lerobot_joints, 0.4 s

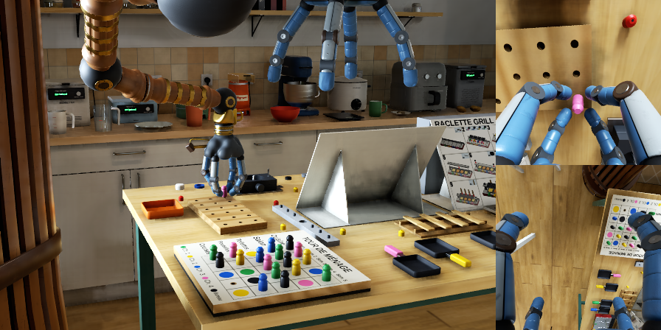R joints 11 68 -68 104 72 -115 -6, 581 93 477, 0 0 -100, 0 100 0, 195, tips 0 -110 179, 109 0 179, 0 109 179, -109 0 179. L joints -45 -47 87 77 48 -79 -60, 95 838 47, 0 0 -100, -99 11 0, 38, tips 0 29 179, 28 0 178, 0 -29 179, -28 0 179. Torso joints 650. Camera 748 -871 551, -31 92 -23, 95 32 0
{"right_j1.pos": 11.1, "right_j2.pos": 68.2, "right_j3.pos": -67.9, "right_j4.pos": 103.8, "right_j5.pos": 72.0, "right_j6.pos": -115.3, "right_j7.pos": -5.7, "right_grip.pos": 100, "right_thumb_x.pos": 0.0, "right_thumb_y.pos": -109.6, "right_thumb_z.pos": 178.9, "right_index_x.pos": 109.4, "right_index_y.pos": -0.1, "right_index_z.pos": 179.0, "right_middle_x.pos": 0.0, "right_middle_y.pos": 109.4, "right_middle_z.pos": 179.0, "right_ring_x.pos": -109.4, "right_ring_y.pos": -0.1, "right_ring_z.pos": 179.0, "left_j1.pos": -44.5, "left_j2.pos": -46.9, "left_j3.pos": 86.8, "left_j4.pos": 76.6, "left_j5.pos": 48.2, "left_j6.pos": -78.6, "left_j7.pos": -59.6, "left_grip.pos": 19, "left_thumb_x.pos": 0.0, "left_thumb_y.pos": 28.5, "left_thumb_z.pos": 179.1, "left_index_x.pos": 28.0, "left_index_y.pos": 0.3, "left_index_z.pos": 178.3, "left_middle_x.pos": 0.3, "left_middle_y.pos": -28.9, "left_middle_z.pos": 178.9, "left_ring_x.pos": -28.3, "left_ring_y.pos": 0.0, "left_ring_z.pos": 178.7, "t1.pos": 650.4}

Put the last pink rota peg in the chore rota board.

{"right_j1.pos": 11.1, "right_j2.pos": 68.2, "right_j3.pos": -67.9, "right_j4.pos": 103.8, "right_j5.pos": 72.0, "right_j6.pos": -115.3, "right_j7.pos": -5.7, "right_grip.pos": 100, "right_thumb_x.pos": 0.0, "right_thumb_y.pos": -109.6, "right_thumb_z.pos": 178.9, "right_index_x.pos": 109.3, "right_index_y.pos": -0.1, "right_index_z.pos": 179.0, "right_middle_x.pos": 0.0, "right_middle_y.pos": 109.4, "right_middle_z.pos": 179.0, "right_ring_x.pos": -109.3, "right_ring_y.pos": -0.1, "right_ring_z.pos": 179.0, "left_j1.pos": -44.5, "left_j2.pos": -46.8, "left_j3.pos": 86.7, "left_j4.pos": 76.7, "left_j5.pos": 48.0, "left_j6.pos": -78.5, "left_j7.pos": -59.5, "left_grip.pos": 17, "left_thumb_x.pos": 0.0, "left_thumb_y.pos": 25.5, "left_thumb_z.pos": 179.1, "left_index_x.pos": 26.0, "left_index_y.pos": 0.3, "left_index_z.pos": 179.3, "left_middle_x.pos": 0.3, "left_middle_y.pos": -25.9, "left_middle_z.pos": 178.9, "left_ring_x.pos": -25.3, "left_ring_y.pos": 0.0, "left_ring_z.pos": 178.7, "t1.pos": 650.4}
